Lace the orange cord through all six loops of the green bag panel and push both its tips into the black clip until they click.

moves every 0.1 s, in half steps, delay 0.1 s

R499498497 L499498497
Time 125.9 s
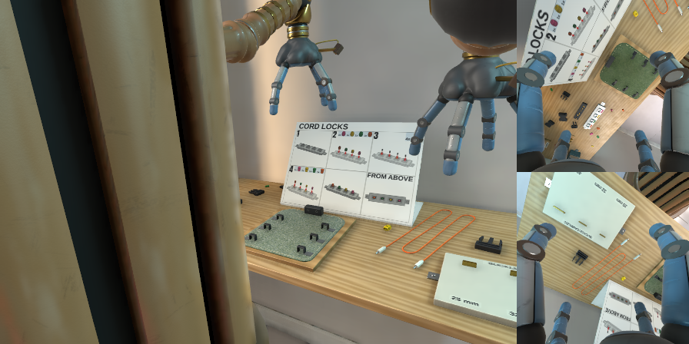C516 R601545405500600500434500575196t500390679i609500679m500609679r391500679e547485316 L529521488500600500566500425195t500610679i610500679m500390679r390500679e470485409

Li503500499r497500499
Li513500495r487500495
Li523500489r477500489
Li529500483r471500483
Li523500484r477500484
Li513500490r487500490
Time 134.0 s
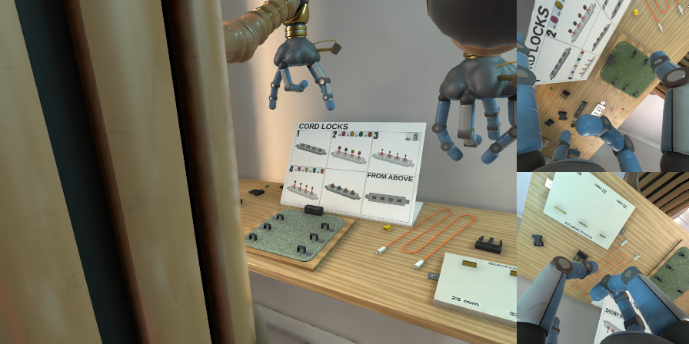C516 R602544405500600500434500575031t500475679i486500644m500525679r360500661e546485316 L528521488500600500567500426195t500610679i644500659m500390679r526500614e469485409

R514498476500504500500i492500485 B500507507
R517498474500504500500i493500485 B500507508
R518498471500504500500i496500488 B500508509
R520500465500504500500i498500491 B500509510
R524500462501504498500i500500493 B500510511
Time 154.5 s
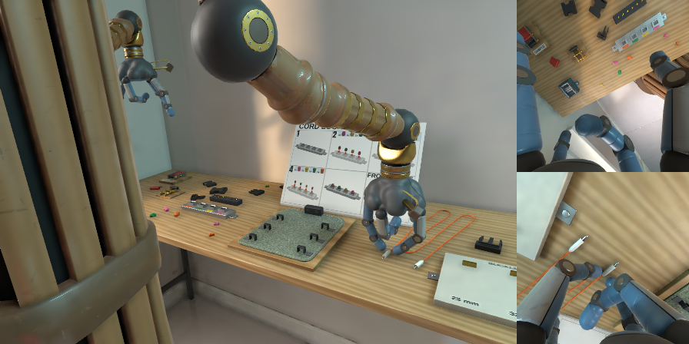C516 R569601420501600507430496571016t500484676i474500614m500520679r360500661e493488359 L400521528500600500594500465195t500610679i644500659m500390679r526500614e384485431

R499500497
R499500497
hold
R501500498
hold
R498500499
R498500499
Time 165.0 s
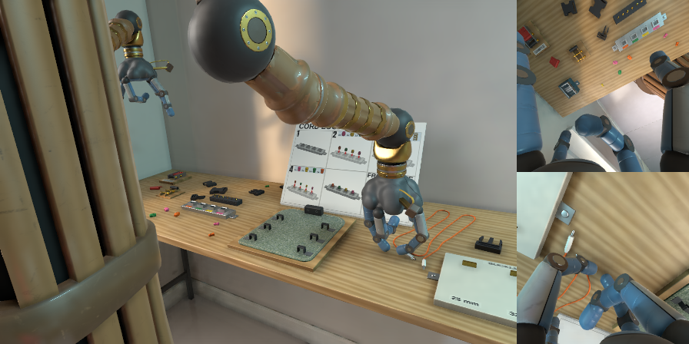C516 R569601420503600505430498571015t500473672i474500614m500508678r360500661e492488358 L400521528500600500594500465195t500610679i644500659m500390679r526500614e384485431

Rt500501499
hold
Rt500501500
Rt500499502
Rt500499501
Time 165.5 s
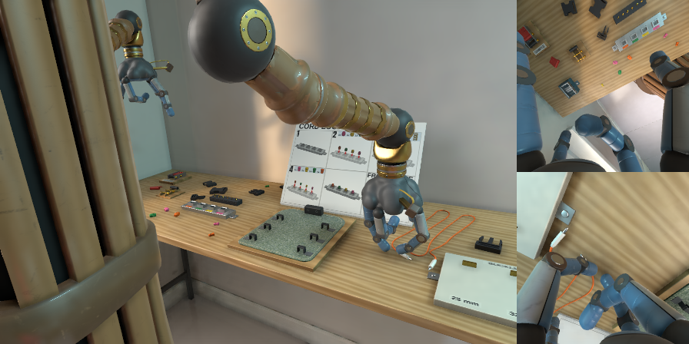C516 R569601420503600505430498571014t500474671i474500614m500508678r360500661e492488358 L400521528500600500594500465195t500610679i644500659m500390679r526500614e384485431

Rt500500499
Rt500500499
Rt500501499
Rt500501499
hold
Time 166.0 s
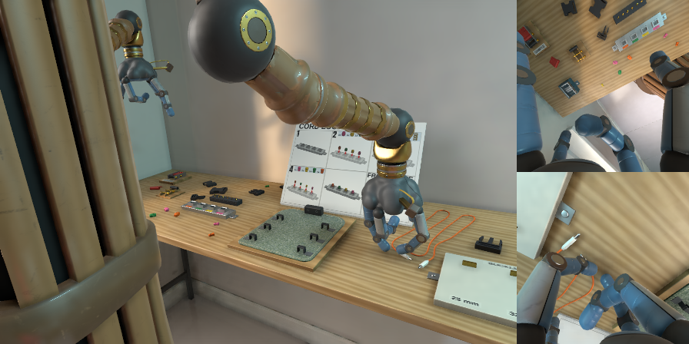C516 R569601420503600505430498571014t500474671i474500614m500508678r360500661e492488358 L400521528500600500594500465195t500610679i644500659m500390679r526500614e384485431

Rt500499501
hold
hold
Rt500501499
Rt500501499
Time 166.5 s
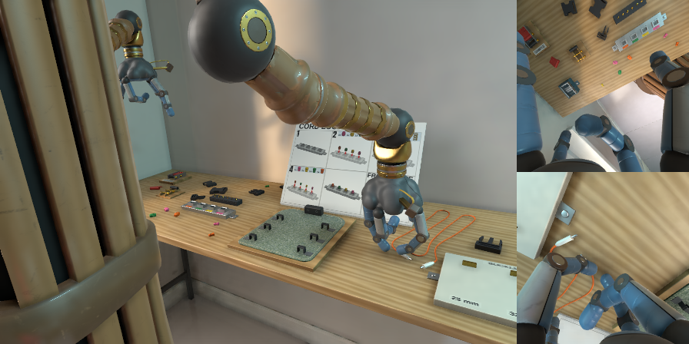C516 R569601420503600505430498571015t500473671i474500614m500508678r360500661e492488358 L400521528500600500594500465195t500610679i644500659m500390679r526500614e384485431

Rt500501499
hold
hold
Rt500499501
Rt500498502
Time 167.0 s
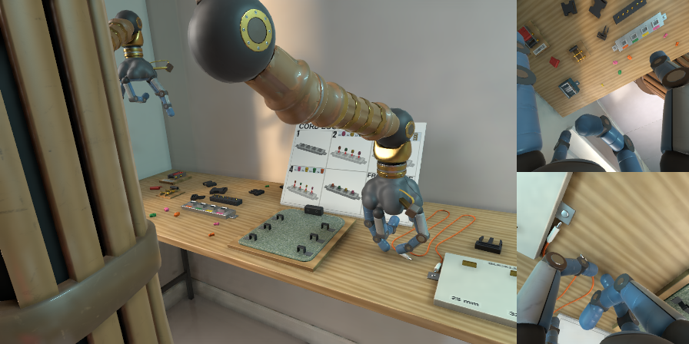C516 R569601420503600505430498571013t500475670i474500614m500508678r360500661e492488358 L400521528500600500594500465195t500610679i644500659m500390679r526500614e384485431

Rt500499501
Rt500501499
Rt500500499
Rt500500499
Rt500501499
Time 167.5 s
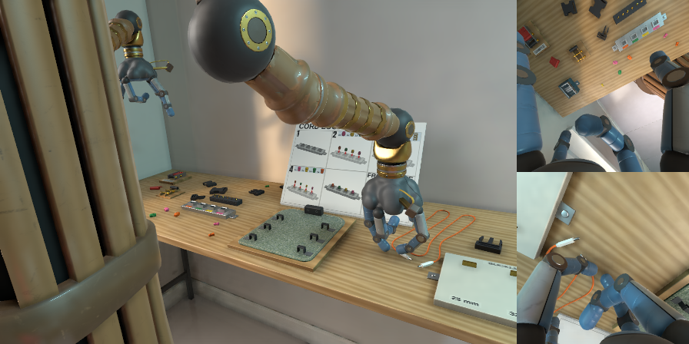C516 R569601420503600505430498571014t500474671i474500614m500508678r360500661e492488358 L400521528500600500594500465195t500610679i644500659m500390679r526500614e384485431

Rt500501500
Rt500500501
Rt500498502
Rt500499501
Rt500500499
hold
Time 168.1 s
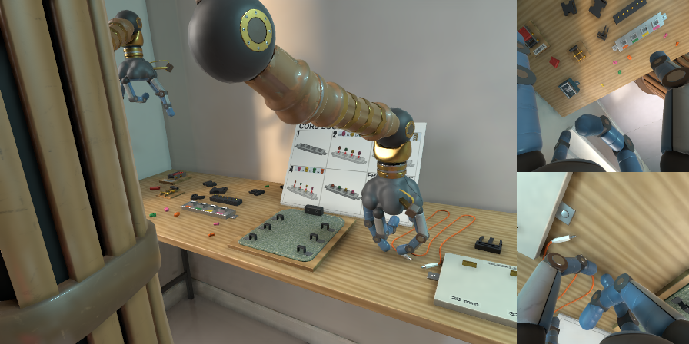C516 R569601420503600505430498571014t500474671i474500614m500508678r360500661e492488358 L400521528500600500594500465195t500610679i644500659m500390679r526500614e384485431

hold
Rt500501499
hold
Rt500500501
Rt500498502
Rt500499502
Rt500501499
Rt500501499
hold
Rt500500499
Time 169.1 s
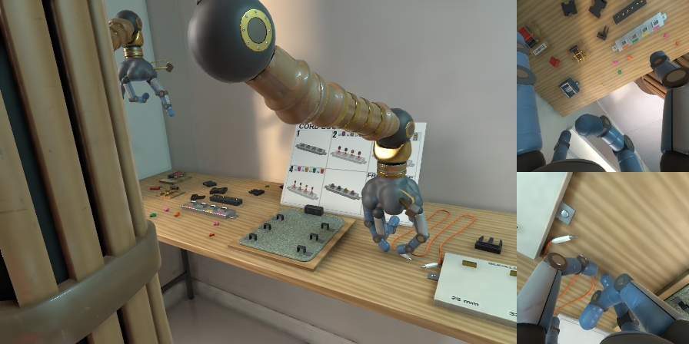C516 R569601420503600505430498571014t500474671i474500614m500508678r360500661e492488358 L400521528500600500594500465195t500610679i644500659m500390679r526500614e384485431

Rt500500499
Rt500499501
hold
hold
Rt500501499
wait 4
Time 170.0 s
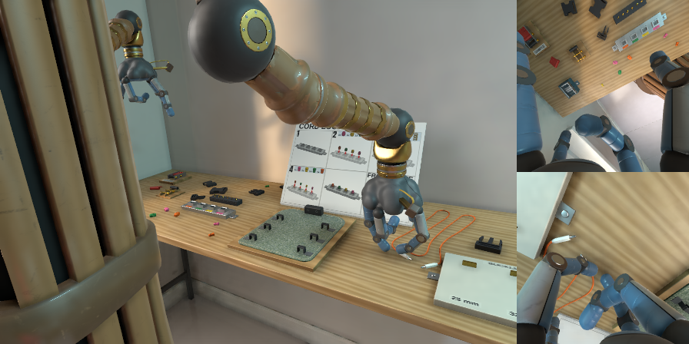C516 R569601420503600505430498571014t500475670i474500614m500508678r360500661e492488358 L400521528500600500594500465195t500610679i644500659m500390679r526500614e384485431

Rt500499501
Rt500499502
Rt500499501
Rt500501499
Rt500500499
Rt500501499
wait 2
Rt500499501
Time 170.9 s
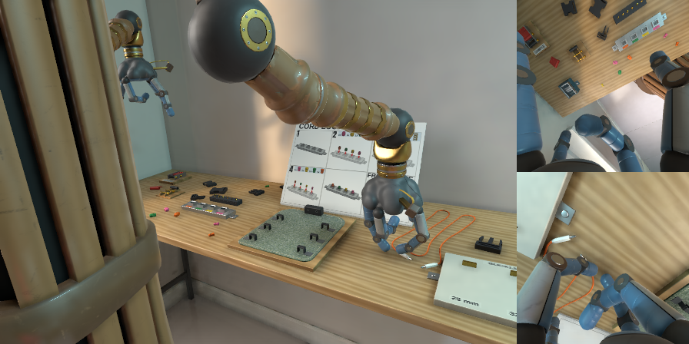C516 R569601420503600505430498571014t500475670i474500614m500508678r360500661e492488358 L400521528500600500594500465195t500610679i644500659m500390679r526500614e384485431

Rt500498502
Rt500499501
Rt500501499
Rt500500499
Rt500500499
Rt500501499
Rt500501500
R501496498500498500500t500500501
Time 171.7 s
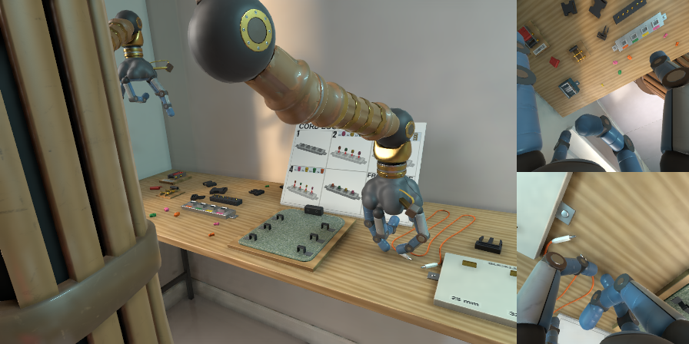C516 R569601420503600505430498571014t500474670i474500614m500508678r360500661e492488358 L400521528500600500594500465195t500610679i644500659m500390679r526500614e384485431

R501490498498496499500t500499502
R501484498498492499500t500499501
R501478498499488497500t500500499
R503478497499482497500t500500499
R507486499498474499500t500500499
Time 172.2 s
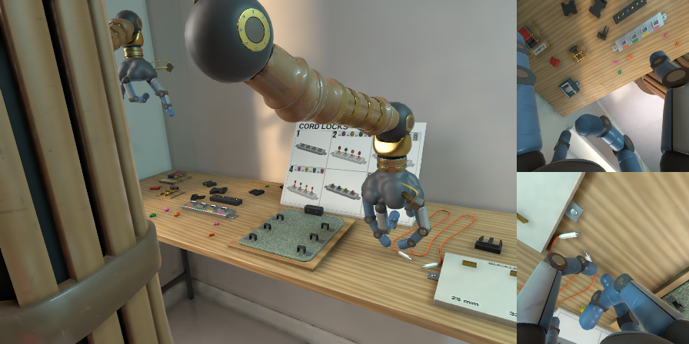C516 R569597420504600504424500565014t500474671i474500614m500508678r360500661e491488357 L400521528500600500594500465195t500610679i644500659m500390679r526500614e384485431

R507496499499470502500t500501499
R507498499500468500500
R508498497500468500500t500500501
R508496497500468500500t500498502
R505496498500468500500
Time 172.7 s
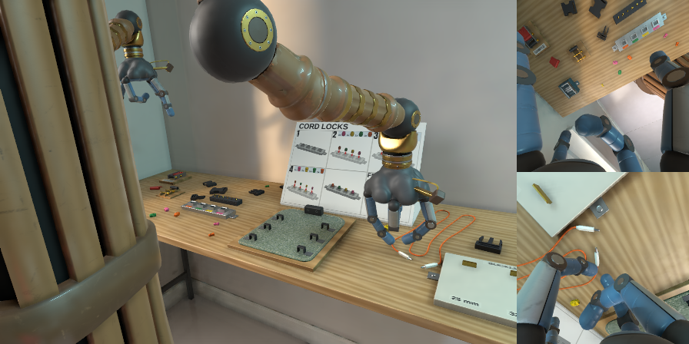C516 R572596420502600504408500540014t500474671i474500614m500508678r360500661e492488358 L400521529500600500594500465195t500610679i644500659m500390679r526500614e384485431

R505496498500468500500t500500499
R506496496498468499500
R505498498498468499500
R507498499500468500500t500501499
R507496499500468500500
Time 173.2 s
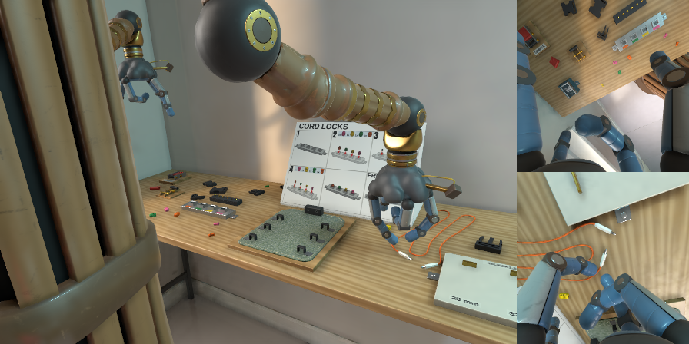C516 R573596419501600504400501509014t500474670i474500614m500508678r360500661e494488359 L400521528500600500594500465195t500610679i644500659m500390679r526500614e384485431

R507496499500470500500t500500501
R505496498500470500500t500499502
R506496496500470500500
R505498498500476500500t500500499
R503498499498486499500t500500499
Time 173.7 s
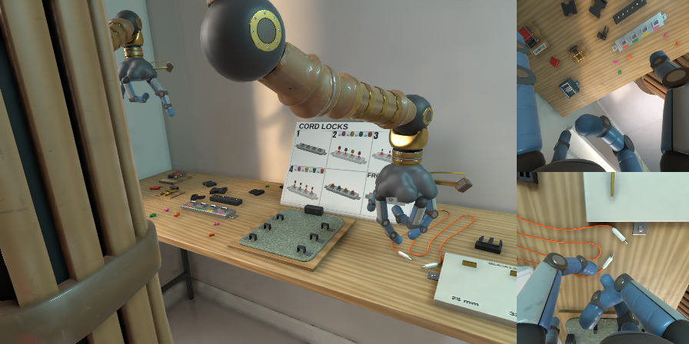C516 R575595419499600504402500480014t500474672i474500614m500508678r360500661e495488361 L400520528500600500594500465195t500610679i644500659m500390679r526500614e384485431

R501498498498494499500t500500499
Rt500501499
R499500497t500501500
Rt500500501
Rt500498502
Rt500505502m500503501
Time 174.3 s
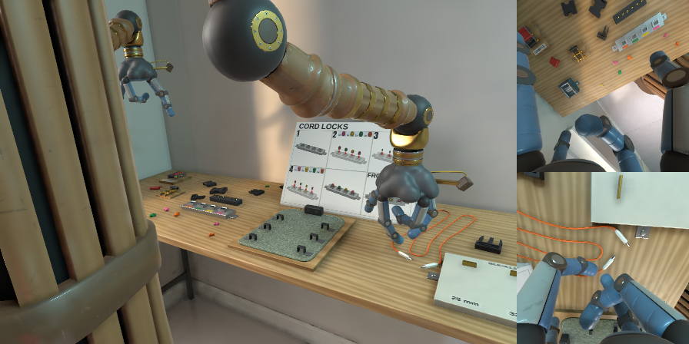C516 R576595419500600503403500476014t500474671i474500614m500508678r360500661e496488361 L400520528500600500594500465195t500610679i644500659m500390679r526500614e384485431

Rt500503503
Rt500503503m500503501
Rt500503503m500503501
Rt500503502m500503500
Rt500504502m500503501
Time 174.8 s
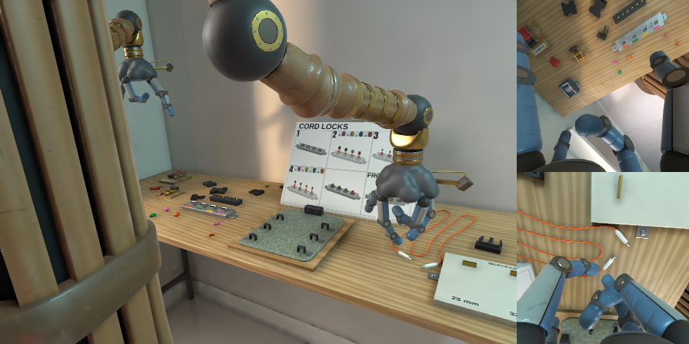C516 R576595419500600503403500476013t500479676i474500614m500511679r360500661e496488361 L400521528500600500594500465195t500610679i644500659m500390679r526500614e384485431

Rt500504501m500503501
Rt500504501m500503501
Rt500505500m500503501
Rt500506499m500503501
Rm500503501
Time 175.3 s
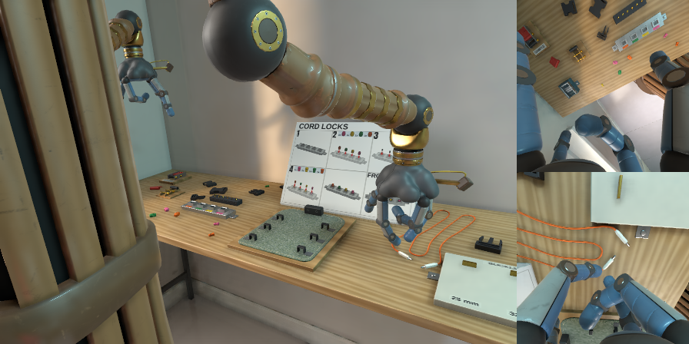C516 R576595419500600503403500476011t500485677i474500614m500515680r360500661e496488361 L400521528500600500594500465195t500610679i644500659m500390679r526500614e384485431

Rm500503500
Rm500503501
Rm500503501
Rm500503501
Rm500503501
Rm500503500
Rm500503500
Rm500503500
Rm500503500
hold
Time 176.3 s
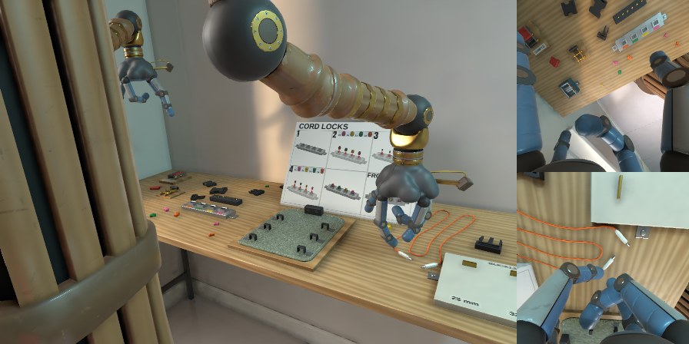C516 R576595419500600503403500476016t500489676i474500614m500524681r360500661e496488361 L400520528500600500594500465195t500610679i644500659m500390679r526500614e384485431

Rm500500499
hold
Rm500499499
Rm500498499
Rm500498499
Rm500499499
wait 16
R501500498499498504500
R500502500497496507500
R504506501495492513500
R506508502492490514500
